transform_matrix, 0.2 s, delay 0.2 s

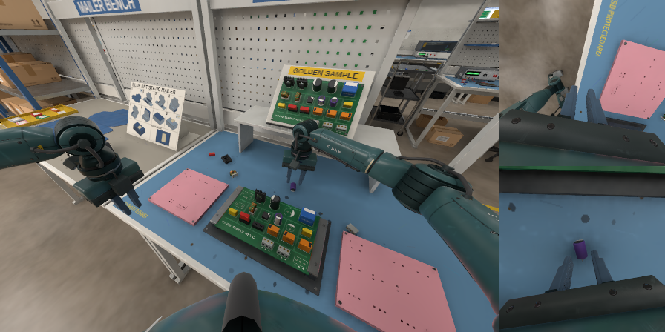R 576 -191 32, -1 0 -100, 26 97 -1, 34. L 399 300 121, 0 -1 -100, 87 -49 0, 18. Base. Camera 115 -3 479, 78 -2 -63, -3 -100 0
right matrix: -0.965 0.262 -0.012 0.576 0.262 0.965 -0.004 -0.191 0.010 -0.006 -1.000 0.032; gripper: 0.034
left matrix: 0.488 0.873 0.000 0.399 0.873 -0.488 -0.006 0.300 -0.005 0.003 -1.000 0.121; gripper: 0.018
base: 0.000 0.000 0.000

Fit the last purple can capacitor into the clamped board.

right matrix: -0.964 0.265 -0.009 0.576 0.265 0.964 0.004 -0.190 0.010 0.002 -1.000 0.009
left matrix: 0.488 0.873 0.000 0.399 0.873 -0.488 -0.007 0.300 -0.006 0.003 -1.000 0.121
